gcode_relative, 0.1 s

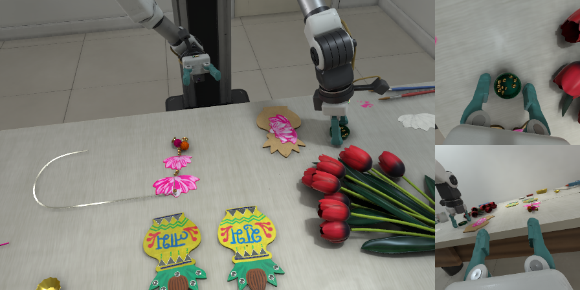R 423 -53 786, 99 9 15, 9 -100 0, 65. L 646 230 765, 14 23 -96, 86 -52 0, 55. Camera 1174 -99 1311, -69 7 -72, 14 99 -3

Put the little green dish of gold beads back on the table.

T2 G91 G1 X0.0 Y0.0 Z0.0 A0.0 B0.0 C0.0 S55.2
